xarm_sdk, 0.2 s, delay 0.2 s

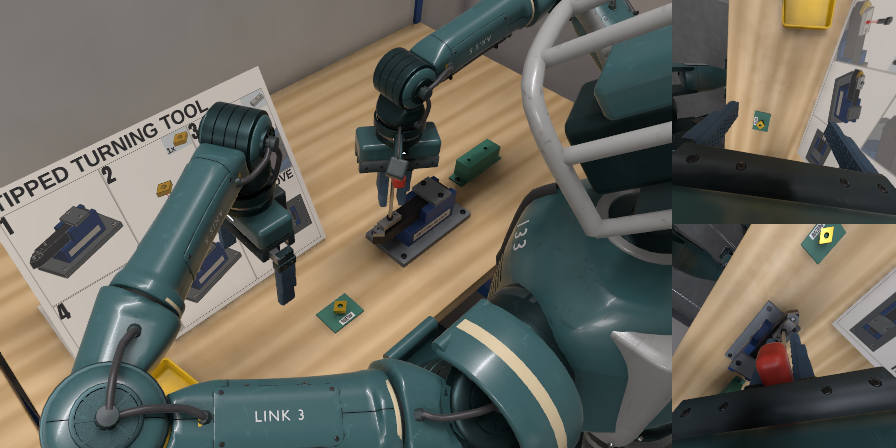R 363 -13 132, 0 0 -100, 58 81 0, 17. L 365 237 176, 0 0 -100, 100 -1 0, 110. Base. Camera -57 495 785, 49 -46 -74, -68 -73 1
right.set_servo_cartesian([362.8, -13.1, 131.5, -180.0, 0.2, 144.5])
right.set_gripper_position(131)
left.set_servo_cartesian([364.9, 237.5, 176.3, -179.9, 0.0, 89.6])
left.set_gripper_position(850)
base.move(0.0, 0.0, 0.0)

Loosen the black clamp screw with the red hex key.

right.set_servo_cartesian([362.2, -15.3, 129.6, -179.9, 0.1, 194.1])
right.set_gripper_position(0)
left.set_servo_cartesian([365.2, 237.4, 176.3, -179.8, 0.1, 89.5])
